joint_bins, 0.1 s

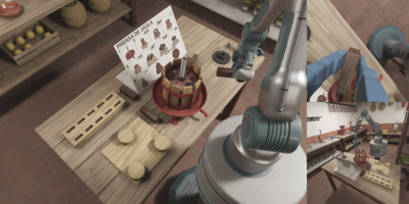R joints 60 32 126 0 21 -92, 242 -371 181, 0 0 -100, -51 86 0, 27. Torso joints 255. Base. Camera 98 430 1029, 35 -43 -83, -79 -62 -1

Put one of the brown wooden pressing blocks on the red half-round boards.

124 118 134 129 133 145 0 128 128 128 128
